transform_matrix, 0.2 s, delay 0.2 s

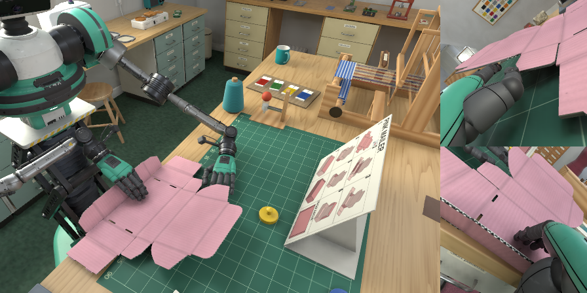R 373 -12 888, 20 1 -98, 98 5 20, 96, tips 15 -12 123, 21 105 124, 3 109 124, -12 107 121, -28 104 103. L 606 153 852, 21 -49 -85, -33 78 -53, 44, tips 53 -88 75, 27 -142 99, 4 -153 102, -17 -145 97, -40 -122 87. Base. Camera 949 -414 1615, -39 66 -64, 85 53 3
right matrix: -0.053 0.979 0.199 0.373 0.999 0.052 0.010 -0.012 -0.001 0.199 -0.980 0.888; gripper: 0.096; thumb: 0.015 -0.012 0.123; index: 0.021 0.105 0.124; middle: 0.003 0.109 0.124; ring: -0.012 0.107 0.121; little: -0.028 0.104 0.103
left matrix: -0.920 -0.333 0.207 0.606 -0.392 0.782 -0.485 0.153 0.000 -0.528 -0.849 0.852; gripper: 0.044; thumb: 0.053 -0.088 0.075; index: 0.027 -0.142 0.099; middle: 0.004 -0.153 0.102; ring: -0.017 -0.145 0.097; little: -0.040 -0.122 0.087
base: 0.000 0.000 0.000

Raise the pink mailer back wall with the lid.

right matrix: -0.060 0.983 0.175 0.372 0.998 0.059 0.011 -0.012 0.001 0.176 -0.984 0.877; index: 0.021 0.105 0.125; middle: 0.006 0.102 0.127; little: -0.028 0.104 0.102
left matrix: -0.920 -0.333 0.207 0.607 -0.392 0.780 -0.488 0.153 0.001 -0.530 -0.848 0.852; gripper: 0.046; thumb: 0.052 -0.088 0.074; index: 0.027 -0.144 0.097; middle: 0.004 -0.153 0.103; little: -0.040 -0.123 0.085
